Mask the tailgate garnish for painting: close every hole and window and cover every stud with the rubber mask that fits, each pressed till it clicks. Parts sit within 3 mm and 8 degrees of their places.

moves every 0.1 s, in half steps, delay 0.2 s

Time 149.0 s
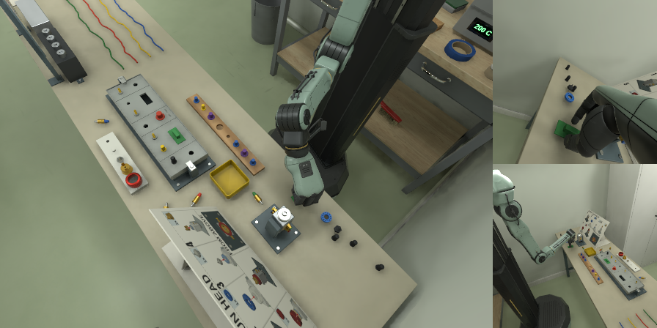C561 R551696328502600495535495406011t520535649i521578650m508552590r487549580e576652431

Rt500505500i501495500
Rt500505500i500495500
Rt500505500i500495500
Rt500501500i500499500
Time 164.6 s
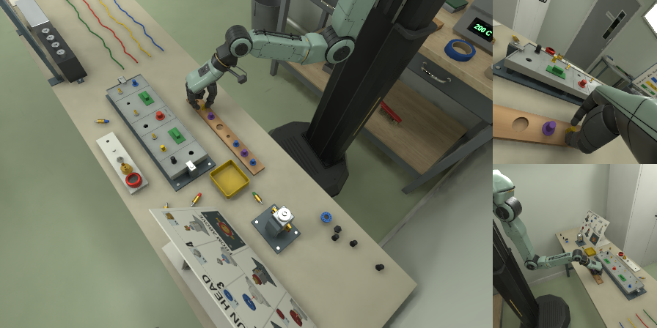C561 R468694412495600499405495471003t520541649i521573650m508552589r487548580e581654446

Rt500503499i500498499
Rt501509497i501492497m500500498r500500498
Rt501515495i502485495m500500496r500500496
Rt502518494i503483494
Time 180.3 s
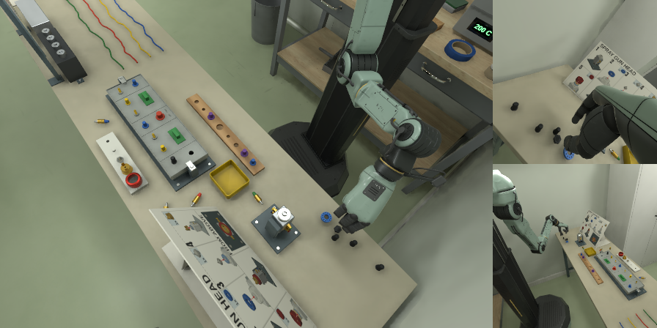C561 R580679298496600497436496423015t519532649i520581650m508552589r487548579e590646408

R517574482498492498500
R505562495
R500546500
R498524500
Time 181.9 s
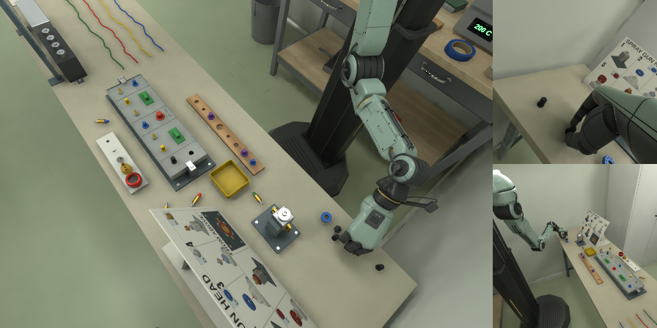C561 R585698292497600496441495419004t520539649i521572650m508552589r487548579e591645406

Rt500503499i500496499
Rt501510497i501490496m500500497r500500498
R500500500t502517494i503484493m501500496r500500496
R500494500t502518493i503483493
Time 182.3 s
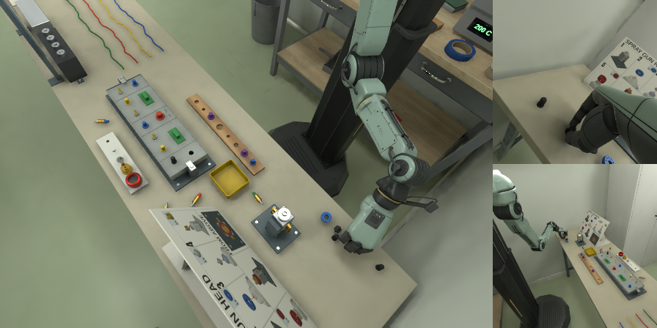C561 R585698292497600496441495419001t520540649i522569651m507552589r487548579e591645406

R500486500t502519494i503483494m500500496r500500496
R500470500m500500496r500500497
R498450502m500500496r500500497
R488424512t502517494i503482493m500500496r500501497
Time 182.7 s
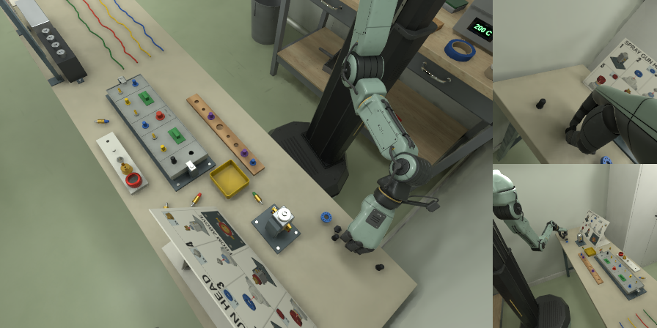C561 R585694292497600496441495419000t519542648i522569650m508552583r487548574e591645406

R475410527
R450428557m500500496r500501497
R423456584502502500500
R411480597m500501497r500501498
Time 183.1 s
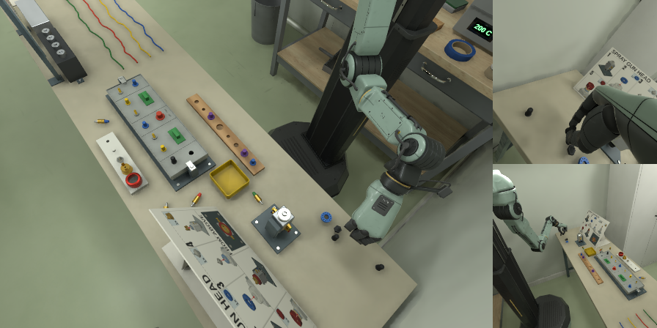C561 R580678299497600495441494419000t519542648i523568650m508552579r487550570e589647410

R408494602
R408500602t503518494m500501499r500502499
R410502601
R410502601
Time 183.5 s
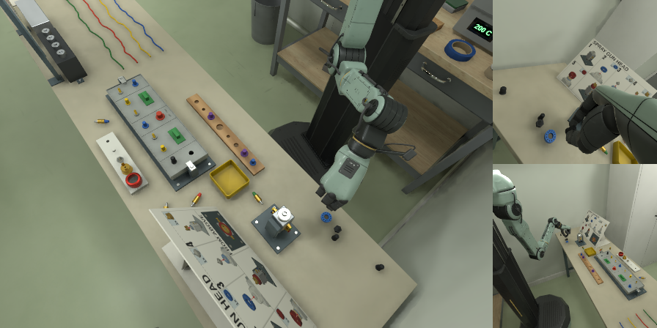C561 R562675318497600495441495420000t519542648i523568650m508553576r487551568e585651424

R408502604
R411502599
R416502592
R421500585
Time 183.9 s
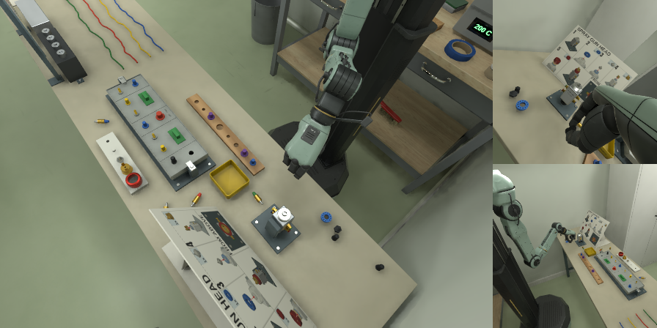C561 R542675340498600496441495420000t519542648i523568650m508554576r487552568e584654442

R424500580
R423500576
R420502569
R413502564t504518494
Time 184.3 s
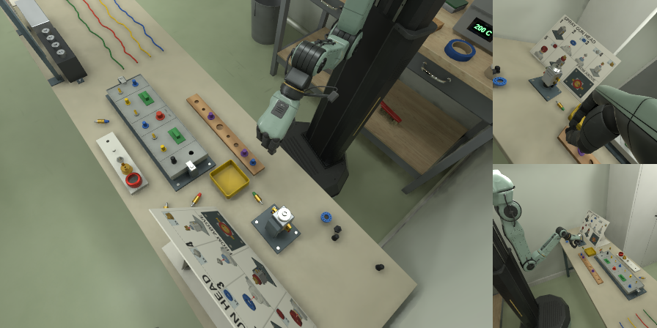C561 R523675361498600496441495420000t519542648i523568650m508554576r487552568e589654451

R399502554
R383502545502502500500
R371500539
R371502537500502502500
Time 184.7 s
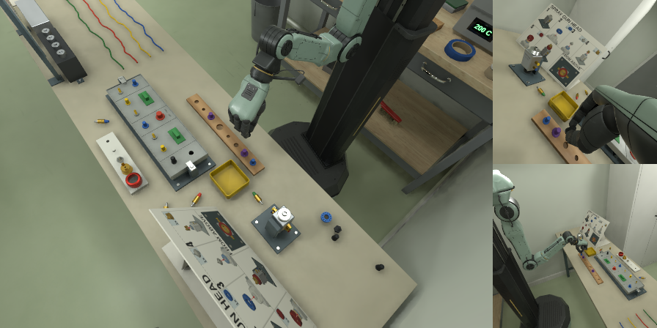C561 R504675372498600496441495420000t520542648i523568650m508554576r487552568e586654448

R370500535
R370498534
R370498534
R368498534
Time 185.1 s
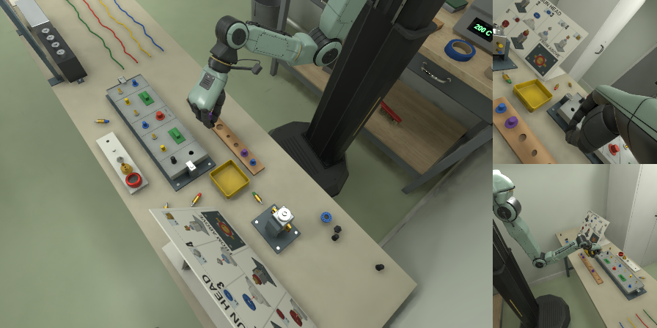C561 R475675381498600495440495420000t520542648i523568650m508554576r487552568e568652440

R368498534
R370500532500502502500
R379500530
R391500527
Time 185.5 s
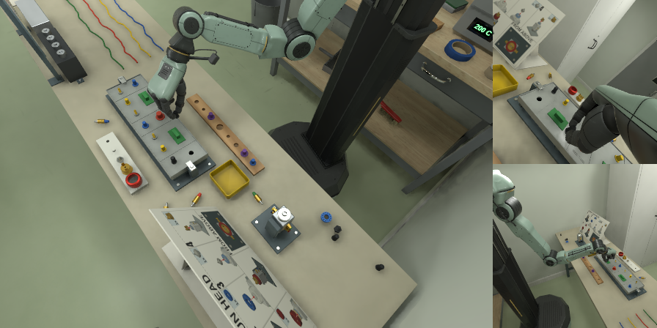C561 R442675389498600496440495420000t520542648i523568650m508554576r487552568e539642437

R401502523
R412506519
R429510514t504518494
R455518509
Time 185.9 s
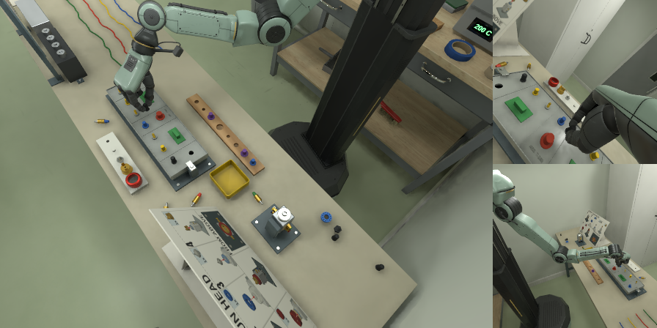C561 R420676395498600496440495420000t520542648i523568650m508554576r487552568e520629438

R478518502
R493510497
hold
hold
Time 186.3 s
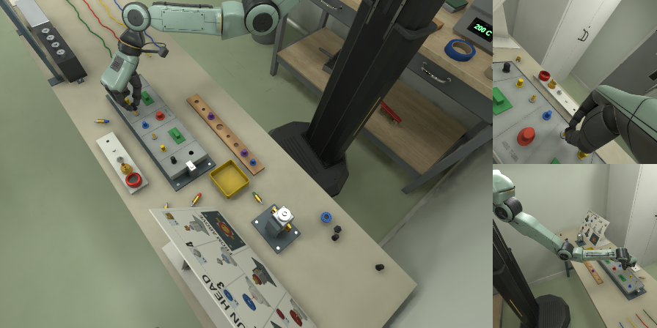C561 R413679397498600496440495420000t521542648i523568650m508554576r487552568e514623438

hold
R500502500
hold
R498502500500500502500
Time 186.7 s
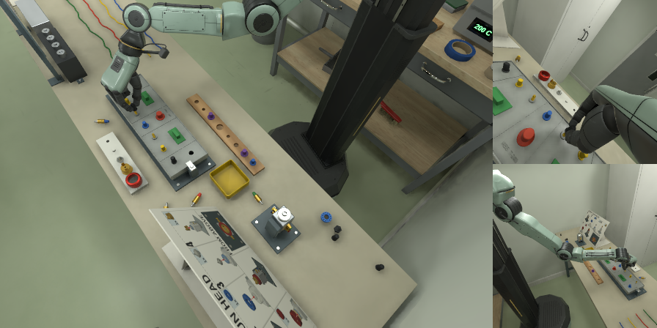C561 R413679397497600496439495421000t521542648i523568650m508554576r487552568e514624438

R498504498499500504500
R500510498
R500514500
R498514500
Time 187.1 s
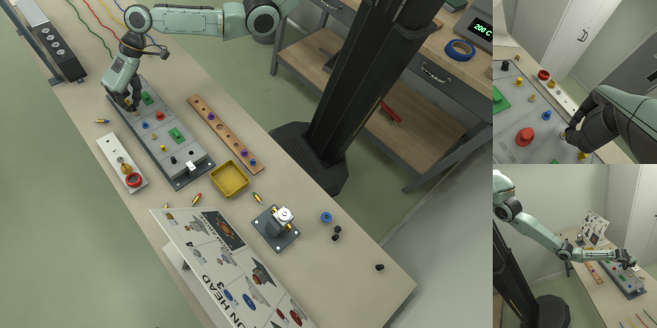C561 R413680397495600495440493421000t521542648i523568650m508554576r487552568e515624438

R500514502
R500514502
R500516500
R500514500
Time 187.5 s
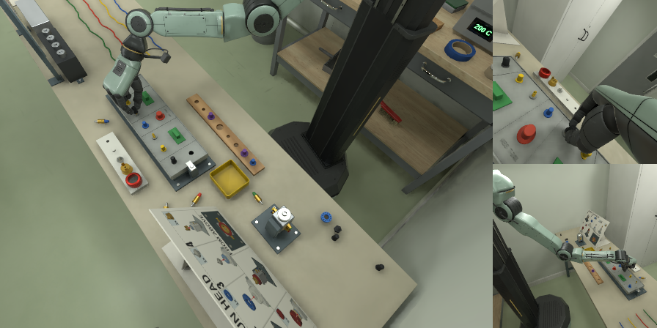C561 R413683397495600495440493421000t521542648i523568650m508554576r487552568e515624438

R502516500
R500518502
R500524502
hold
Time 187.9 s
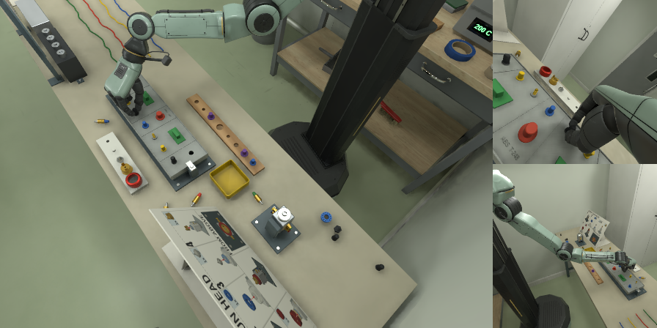C561 R413685397495600495440493421000t521542648i523568650m508554576r487552568e514624438

R502524502t500518494
hold
hold
R500518502t501510497i501490497
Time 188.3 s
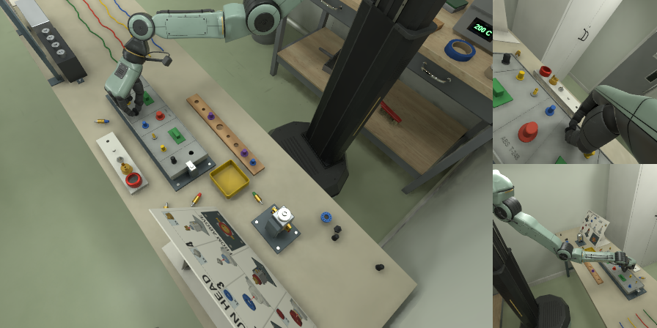C561 R413685397494600495440492421000t521542648i523568650m508554576r487552568e514624438

R500512502t500501500i500499500
R500506502t500499500i500501500
R500502502
R500496500t500499500
R502490500t500499500i500500499
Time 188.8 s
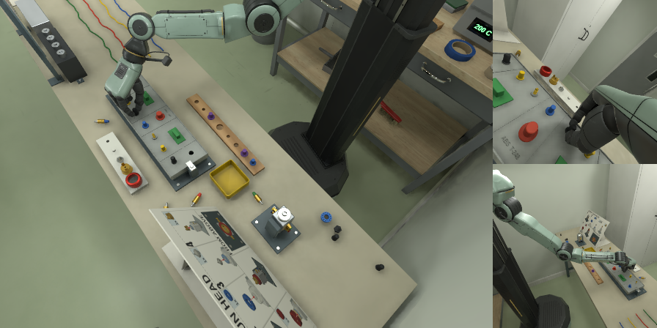C561 R413685397495600495440493421002t520541649i523570651m508554576r487552568e515624438

R506474499t501496500i500503500
R513458495500496500500t500492500i498510499m500499506r500498505
R538456484500494500500t499494500i497510499m500499507r500499506
R566464473502490500500t499497500i498505500m500500507r500499506
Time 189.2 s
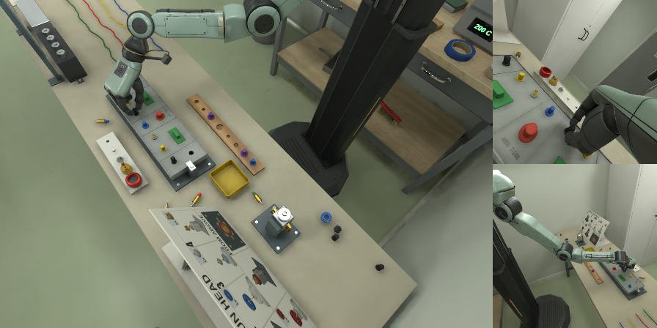C561 R413683397495600495440493421005t521539649i523572650m508554576r487552568e515625438

R592478462502488498500m500500507r500499506
R609490454500486498500m500500506r500498505
R617502453500482498500m500499504r500499504
R617504453500482498500m500500502r500499502
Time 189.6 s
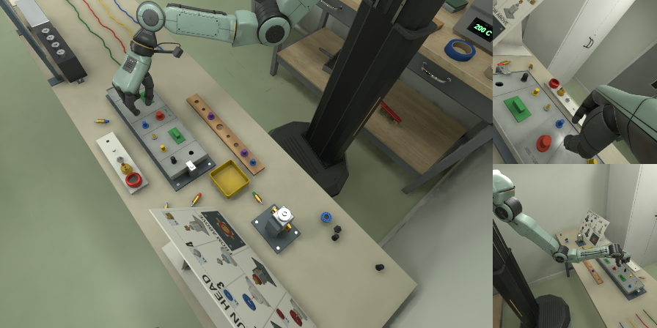C561 R429674390495600495446493416015t520533649i521580650m508553586r487549577e530636436

R619502452501480496500
R621500450501480496500
R619500450500480498500
R619500452500478498500
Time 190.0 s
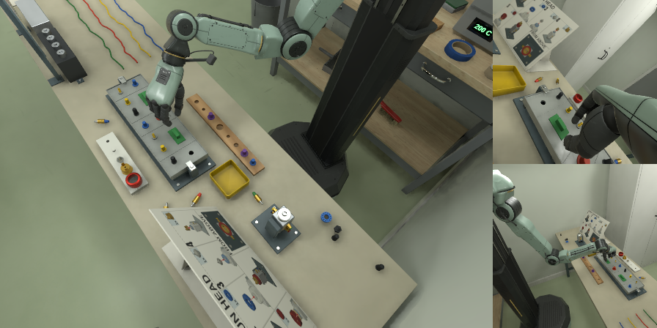C561 R455674380496600495458494409014t520533649i521580650m508552589r487548580e547645435

R619502452499478496500
R619502452499480496500
R619502452501480496500
R619502450501480496500
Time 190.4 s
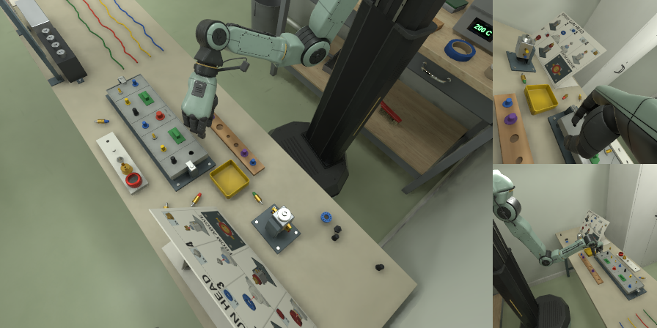C561 R478674370496600495471494405014t520533649i521580650m508552589r487548580e558649435

R609518454499482496500
R594542461500482498500
R564562475500484498500
R532572488500488498500
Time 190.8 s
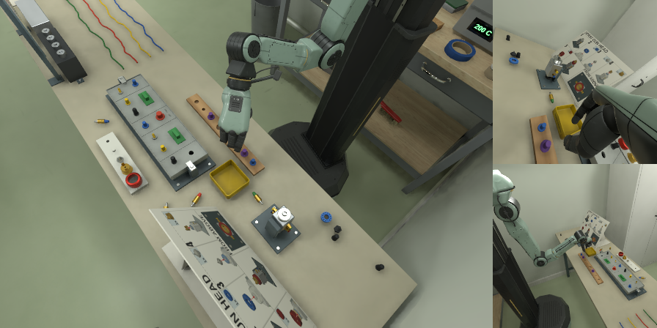C561 R506677359498600496486495401014t520533649i521580650m508552589r487548580e573653438

R511564496498492498500
R504548499498496498500
R500528500
R500510500500498500500
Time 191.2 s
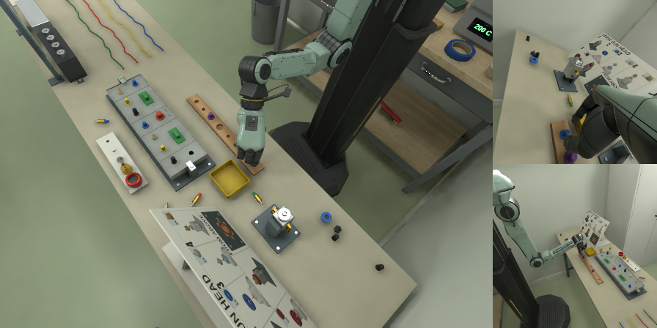C561 R512690356499600496494496400014t520533649i521580650m508552589r487548580e576653440

hold
R500498500500500500500
R500500500i500499500
R500502498t499504500i500496500
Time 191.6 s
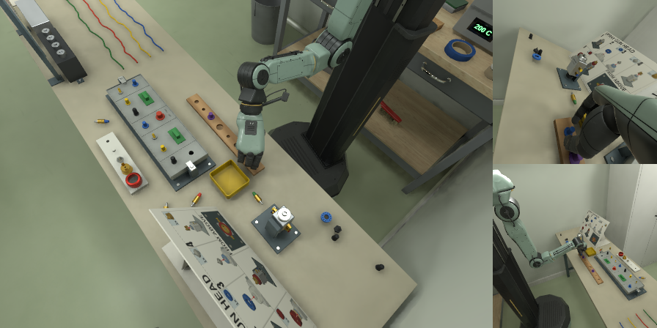C561 R513693356500600495495495400014t520533649i521580650m508552589r487548580e577653440

R500506498t499505500i500495500
R500504498i500495500
Rt500504500i500495500
R500500500t500504500i500495500m500500501
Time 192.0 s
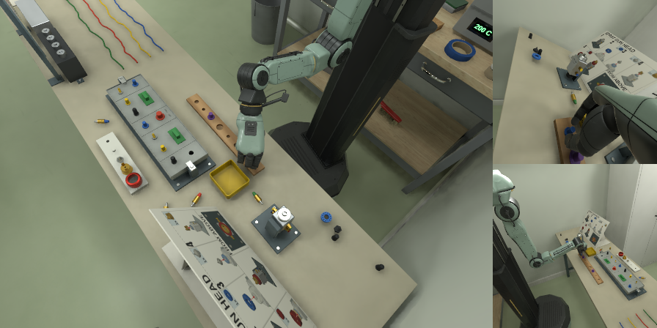C561 R512694356500600495495495400008t519537649i521576650m508552589r487548580e576653440

Rt500504500i501494500
Rt500504500i501494500
Rt500504500i501494500
Rt501505498i501495498m500500499
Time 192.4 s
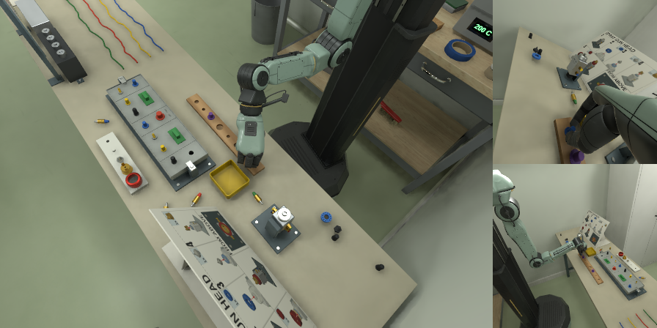C561 R512694356500600495495495400001t519541649i522569651m508552590r487548580e577653440

Rt502511496i502489495m500500496r500500497
R500496500t502518494i503484493r500500496
R500490498m500500496
R498476498i502484494m500500496r500500496
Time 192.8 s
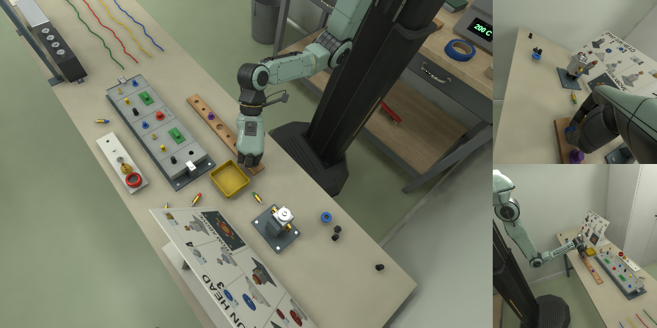C561 R513694356500600495495495400000t520542648i522568650m508552587r487548578e577653440

R498460500500502500500m500500496
R484444501500508500500m500500496r500500497
R466432503500516500500m500500496r500501497
R438444504500520500500
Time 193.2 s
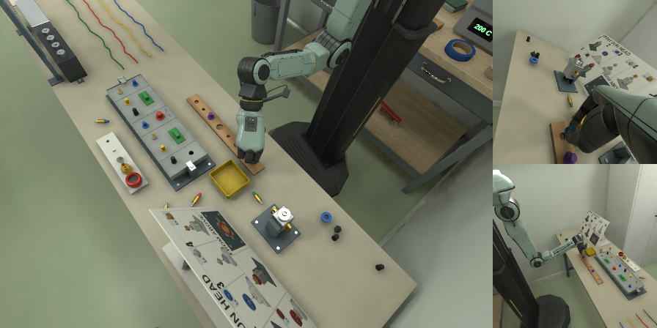C561 R511685356499600495492495400000t519543648i522568650m508553582r487548573e575653439

R411470505500524500500m500500497r500501497
R397490506500526498500
R393498507500526500500m500501497r500501498
R394500509500526502500
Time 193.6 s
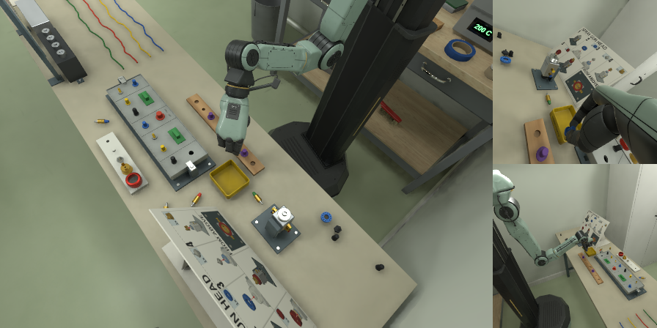C561 R496677357499600495477495403000t519543648i522568650m508553578r487549570e568652435

R398498508500526502500r500502499
R407500506500524502500
R422506505500522502500
R444514505500516502500
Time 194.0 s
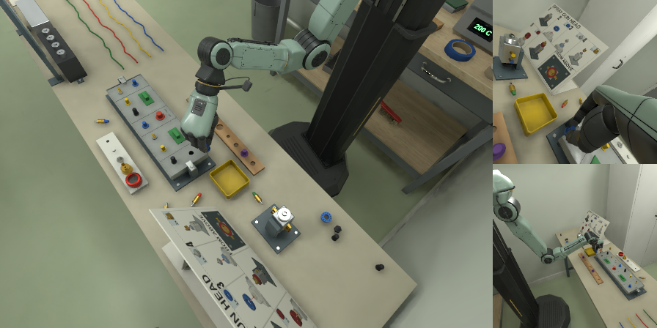C561 R471677359499600495457495410000t519543648i522568650m508554576r487552568e553647430

R468520502500508502500
R488516500500504502500
R498506500
hold
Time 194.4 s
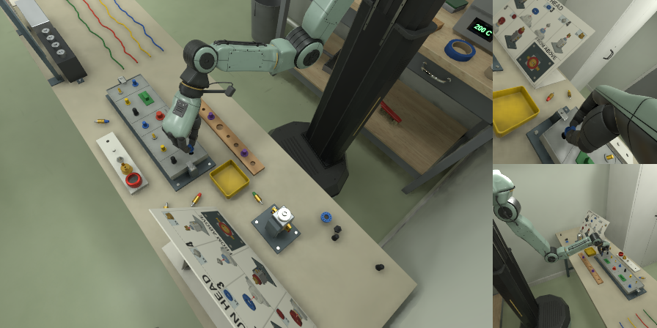C561 R463680360498600496450496414000t519543648i522568650m508554576r487552568e549645428

hold
R500504500
R500508498
R502512498
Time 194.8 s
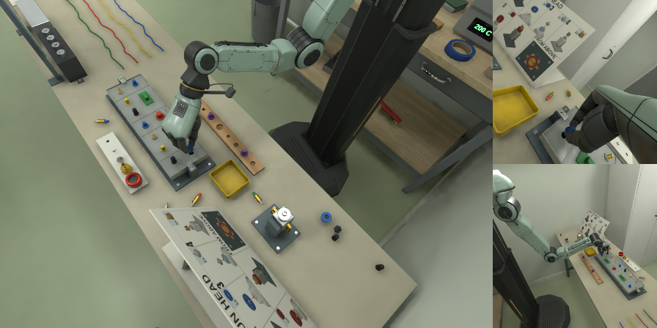C561 R463681360498600496449495414000t519543648i522568650m508554576r487552568e549645429

R502514500
R500516500
R498516500
R500518500
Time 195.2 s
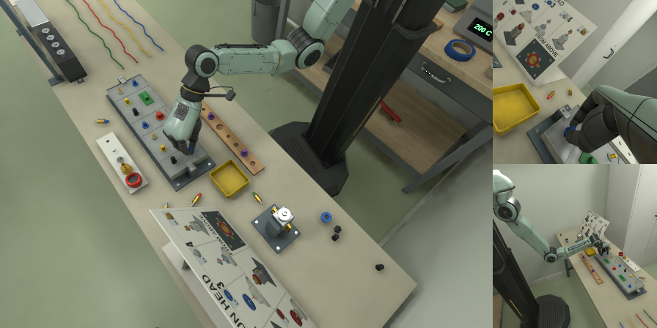C561 R463684359498600496449495414000t519543648i522568650m508554576r487552568e550645429

R502520500
R502524500
R500526500
R500520500500500500500
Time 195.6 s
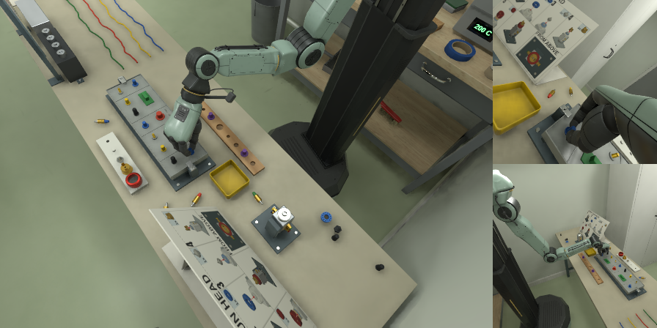C561 R463686359497600496449495414000t519543648i522567650m508554576r487552568e550645429

hold
hold
R500514500t501508498i501492498
R500508500t500501500i500500501
